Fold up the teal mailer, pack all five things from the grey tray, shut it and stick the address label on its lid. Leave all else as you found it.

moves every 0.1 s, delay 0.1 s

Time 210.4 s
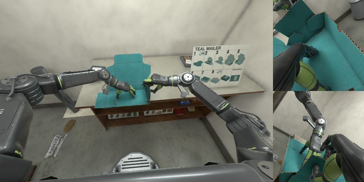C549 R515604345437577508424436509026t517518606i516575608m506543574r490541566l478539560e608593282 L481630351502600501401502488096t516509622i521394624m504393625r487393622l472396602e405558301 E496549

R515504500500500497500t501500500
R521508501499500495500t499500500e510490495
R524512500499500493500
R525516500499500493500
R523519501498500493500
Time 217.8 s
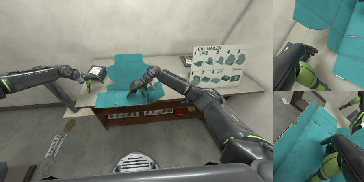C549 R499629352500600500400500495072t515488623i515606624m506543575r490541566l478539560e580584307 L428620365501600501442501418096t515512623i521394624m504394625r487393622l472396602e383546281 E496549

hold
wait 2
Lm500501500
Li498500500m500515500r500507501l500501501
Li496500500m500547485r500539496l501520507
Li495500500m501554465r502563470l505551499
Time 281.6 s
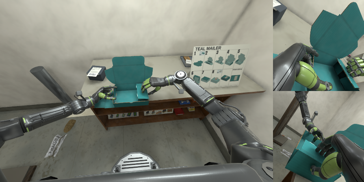C549 R517616349444583495418444493038t515521624i521574626m504573625r488573622l472575609e598594291 L465617349598517508508501400055t520501625i517405626m506456573r490460565l479460558e379578267 E496549

R497503499501500490500
R497505498501500490500
R497506498500500490500
R497507498500500490500
R496509498500500490500
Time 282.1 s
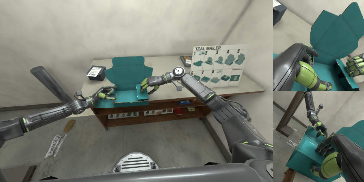C549 R516616350457590497410457492036t515521624i521573626m504571624r488573622l472575609e598590294 L464617349598517508508501400055t520501625i517405626m506456573r490460565l479460558e379578267 E496549

R497510498500500490500m500502503
R497511499500499491500
R498511499499499492500m499504504
Rm499506505 L500505500
R499512499499500496500
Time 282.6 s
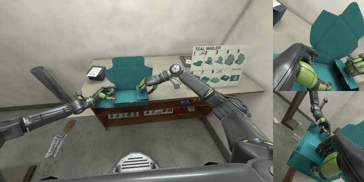C548 R515616350469595499405469492035t515521624i521573626m504569623r488573622l472575609e597587297 L464617349598517508508501400055t520501625i517405626m506456573r490460565l479460558e379578268 E496549

Rm499508506 L500504500
R500512499m499509506
Rm499510506 L500505500
hold
hold
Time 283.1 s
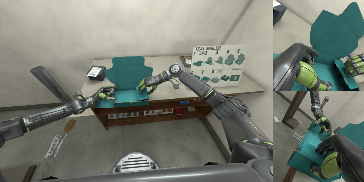C549 R515617350469595499405469492040t515521624i521573626m503578628r488573622l472575609e597586297 L465617349598517508508501400056t520501625i517405626m506456573r490460565l479460558e379578268 E496549

Ri500499500m500499500
Ri500498500m501497500
Rm501496499
R501505499m501494499
R501503499i499498500m501493498
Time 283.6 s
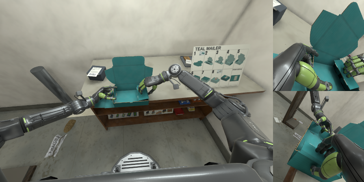C549 R515617350470595498405470492041t515521624i521574625m503579628r488573622l472575609e597587297 L465617349598517508508501400056t520501625i517405626m506456573r490460565l479460558e379578267 E496549

R501501499m501492497 L499504499
R502499499t500501500m501491497
R502499500i500498500m500492497 L500504499
Rm500493498
Rm500494498
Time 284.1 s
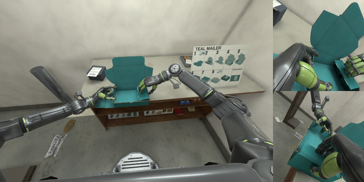C549 R515617349471596498405471492038t515520624i521571625m504574626r488573622l472575609e597586297 L464617349598517508508501400056t520502625i517405626m506456573r490460565l479460558e379578267 E496549

Rt500503500m500494498
Ri500501500
hold
hold
Rt500504499
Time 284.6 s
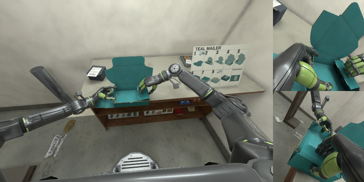C549 R516617349471596498405471492037t515520625i521572625m504572625r488573622l472575609e597586297 L464617349598517508508501400056t520502625i517405626m506456573r490460565l479460558e379578267 E496549

R500501499
R500502499m500496500
R500504499500500499500t500505500
R500506499
R500506499500500498500
R500507499500500496500
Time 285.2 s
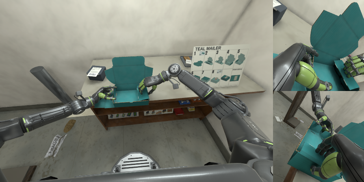C549 R515617349472596498405472492036t515521625i521572625m504573625r488573622l472575609e597586298 L464617349598517508508501400055t520501625i517405626m506456573r490460565l479460558e379578267 E496549

R499508499500500494500
R499509499499500494500
R500498500500500502500t500503499
Rm499499500
Rm499499500
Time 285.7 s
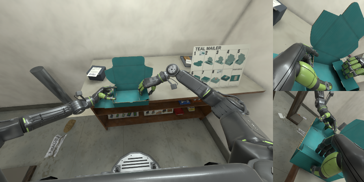C549 R515619349476597498403476491035t515521625i521572625m504570625r488573622l472575609e596586298 L465617348598517508508501400055t520501625i517406626m506456573r490460565l479460558e379578267 E496549

hold
Rt500504499m500500501
Rm500501500
hold
R500500499500500499500m501502500
hold
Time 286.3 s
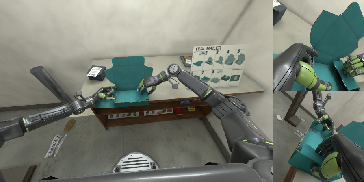C549 R515618349474597499404474491035t515521624i521572625m503571625r488573622l472575609e597586298 L464617348598517508508501400055t520501625i517406626m506456573r490460565l479460558e379578267 E496549

R500501498500500498500
R500501498
R500502498499500498500t500503500
R500503498499500498500t501503500
R500503498500500498500
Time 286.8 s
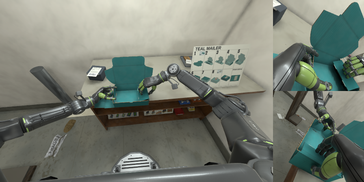C549 R515619349477597498403477492036t514522624i521572625m504573625r488573622l472575609e597586298 L464617348598517508508501400055t520501625i517406626m506456573r490460565l479460558e379578267 E496549

R500502499500501498500
R500503499500501498500i500501500
R500503499500500497500t502502500
R500503500500500496500t502501500i501500500
R499503500500500496500t501501501
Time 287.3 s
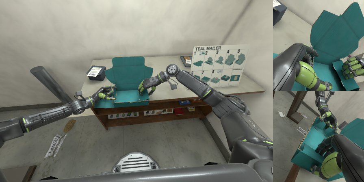C549 R516620348481598498402481492035t515523624i521573625m504573625r488573622l472575609e596585298 L464617348598517508508501400055t520501625i517406626m506456573r490460565l479460558e379578267 E496549

R499503500500500497500t501500501
R500502500501500496500m499500500
R500502500501500496500i499500500
R500502499500500496500
R500503499500500496500t499500499m500499500
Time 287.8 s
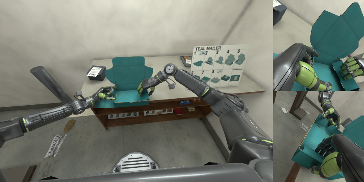C549 R515621349487599499401487492036t516522625i521573625m504573625r488573622l472575609e595584300 L464617349598517508508501400055t520501625i517406626m506456573r490460565l479460558e379578267 E496549

R500502499500500496500
R500502499501500497500
R500503499501500497500i500499500
R501503499500500496500
R501502500500500496500t500499500
